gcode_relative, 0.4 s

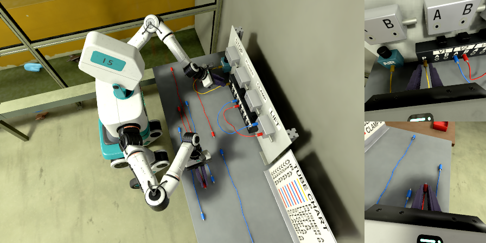R 351 -481 899, 8 -66 -75, -99 -12 0, 14. L 611 41 958, 73 0 -68, 0 -100 0, 25. Base. Camera 226 -708 2109, 8 44 -90, 97 -24 -3

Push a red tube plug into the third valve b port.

T1 G91 G1 X13.4 Y18.3 Z43.7 A0.0 B-0.1 C9.0 S0.0
T2 G91 G1 X-38.7 Y11.6 Z35.8 A0.1 B0.8 C-1.2 S28.7
